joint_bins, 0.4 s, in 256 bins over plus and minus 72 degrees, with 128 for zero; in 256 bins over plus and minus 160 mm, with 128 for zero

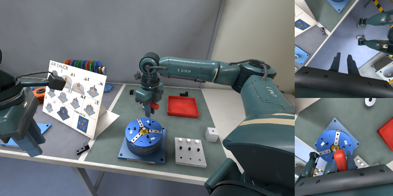R joints 88 65 -85 107 -89 94 30, 432 -318 152, -1 0 -100, 20 -98 0, 17. L joints 123 19 -106 101 -60 81 -31, 399 31 260, 0 0 -100, -96 27 0, 22. Torso joints 421. Base. Head -37 34. Camera 100 -53 517, 66 -50 -57, -60 -80 0

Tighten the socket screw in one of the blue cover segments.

128 128 127 129 126 128 40 1 128 128 128 128 128 128 128 51 129 128 128 128 128 128
